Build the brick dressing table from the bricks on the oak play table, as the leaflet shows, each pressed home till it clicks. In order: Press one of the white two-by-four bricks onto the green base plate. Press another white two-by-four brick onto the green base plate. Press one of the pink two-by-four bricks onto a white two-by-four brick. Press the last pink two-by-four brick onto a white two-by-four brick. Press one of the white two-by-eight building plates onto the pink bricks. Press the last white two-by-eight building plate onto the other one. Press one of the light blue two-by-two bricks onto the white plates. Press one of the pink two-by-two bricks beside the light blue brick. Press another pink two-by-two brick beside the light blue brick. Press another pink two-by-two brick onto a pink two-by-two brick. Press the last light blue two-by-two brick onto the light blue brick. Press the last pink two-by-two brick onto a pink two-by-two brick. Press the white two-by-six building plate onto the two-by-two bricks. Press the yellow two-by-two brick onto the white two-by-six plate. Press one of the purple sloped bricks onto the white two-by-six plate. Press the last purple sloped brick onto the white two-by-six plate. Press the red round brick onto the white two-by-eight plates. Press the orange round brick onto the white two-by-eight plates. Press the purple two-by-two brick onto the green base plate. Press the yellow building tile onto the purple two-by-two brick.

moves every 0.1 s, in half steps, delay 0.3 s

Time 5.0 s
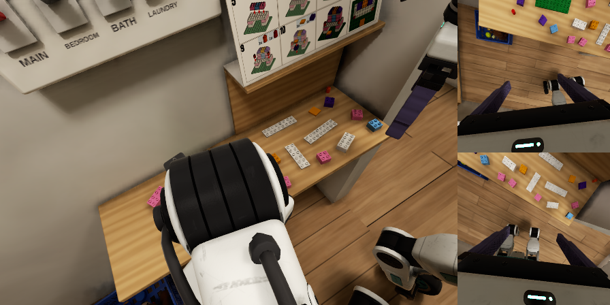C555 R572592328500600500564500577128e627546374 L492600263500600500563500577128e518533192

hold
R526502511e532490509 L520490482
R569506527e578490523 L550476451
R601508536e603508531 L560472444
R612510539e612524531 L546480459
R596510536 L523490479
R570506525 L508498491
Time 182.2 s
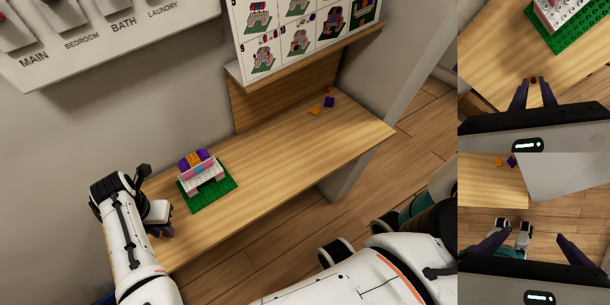C555 R627595363500600500592500540128e698550375 L432659293500600500600500499030e478576236

hold
L500500500500500500470
hold
hold
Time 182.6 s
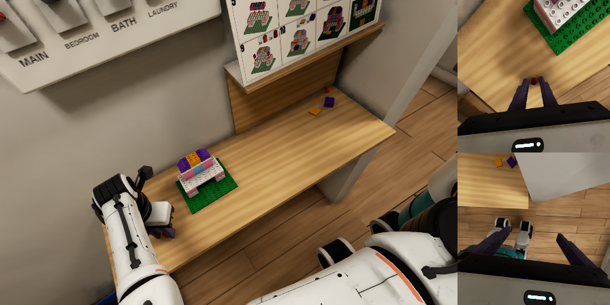C555 R627595363500600500592500540128e698550375 L432660293500600500600500499030e478576236

hold
hold
hold
hold
hold
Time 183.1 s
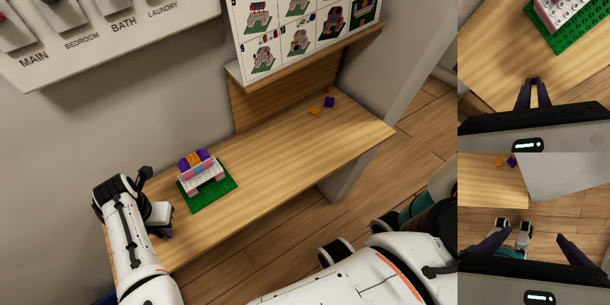C555 R627595363500600500592500540128e698550375 L432660293500600500600500499014e478576236

L500484500
L501464504500498500500
L511448524499488498500
L524438545499476498500
L537436566498466501500
L543442579498456501500
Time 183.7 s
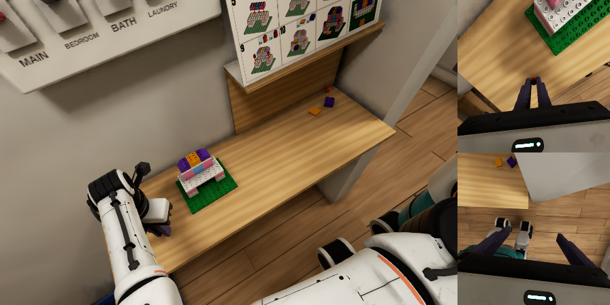C555 R627595363500600501592500540128e698550375 L433653296500600501600500503014e478575236

L546460591499452498500
L544482591499452498500
L531504568500464500500
L520520538502478499500
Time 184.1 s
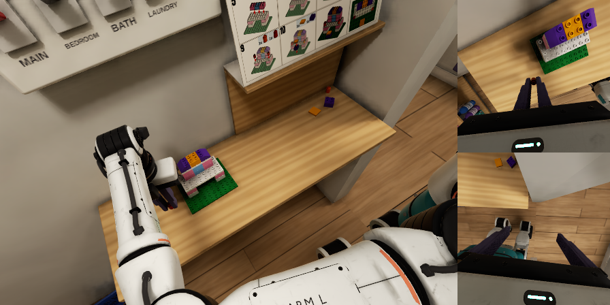C555 R627595363500600501592500540128e698550375 L442641313500600500594500534014e475574246

L508518514502490499500
hold
hold
hold
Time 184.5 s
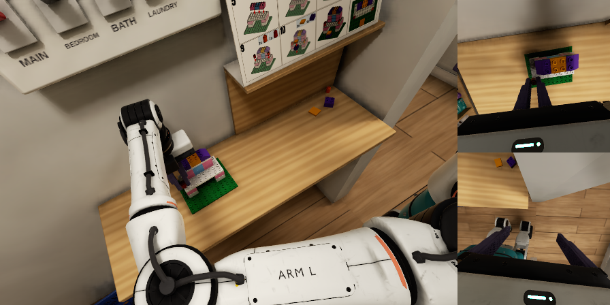C555 R627595363500600501592500540128e698550375 L447643323500600500586500551014e474574253

L500500500
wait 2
L502508499
L504516499
L502518499
L502514499
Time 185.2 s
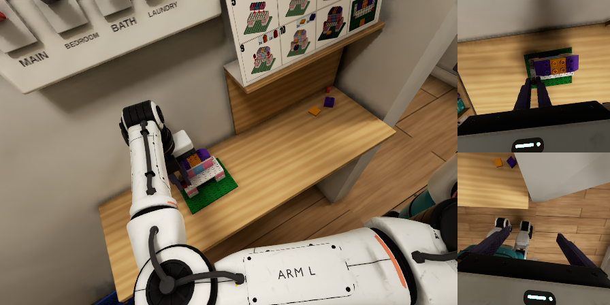C555 R627595363500600500592500540128e698550375 L447643323500600500586500551014e474574253

L500508500
hold
hold
hold
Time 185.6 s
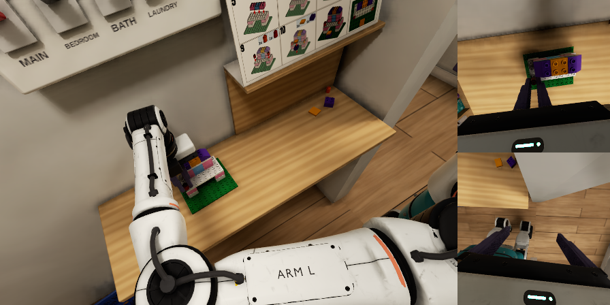C555 R627595363500600500592500540128e698550375 L448646323500600500586500551014e474574253

hold
L500510500
L499518498
hold
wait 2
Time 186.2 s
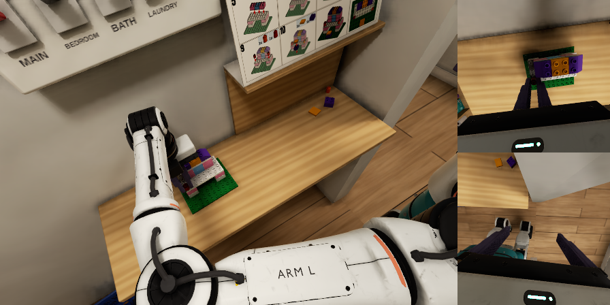C555 R627595363500600501592500540128e698550375 L448647323500600500586500551015e474575253

L498508499
L498504499500500500514
L498504499500500500512
hold
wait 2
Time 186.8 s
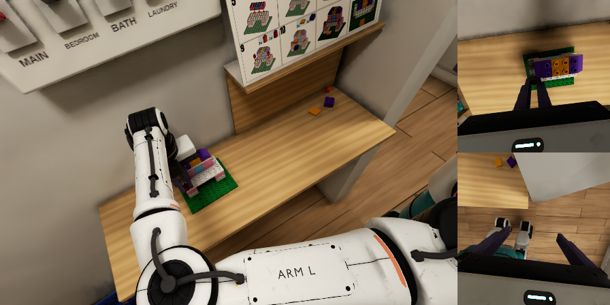C555 R627595363500600500592500539128e698550375 L447647323500600500586500551014e474575253

hold
hold
hold
L500490500
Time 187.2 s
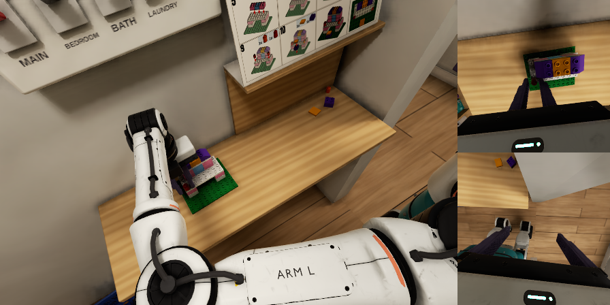C555 R627595363500600500592500540128e698550375 L447648322500600500586500551026e474575253

Re500500500 L500480500e500488500
L501478502
L507480504500500500497
L538480514505506503500
L571476527514512504507
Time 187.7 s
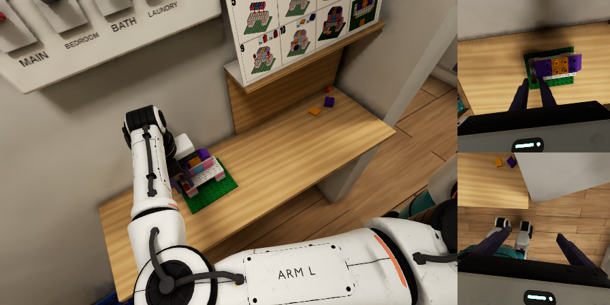C555 R627595363500600500592500540128e698550375 L447644323500600500586500551026e474573253

L595480538518514505500
L607488549518514505500
L609496557518512505500
L610500561518510505500
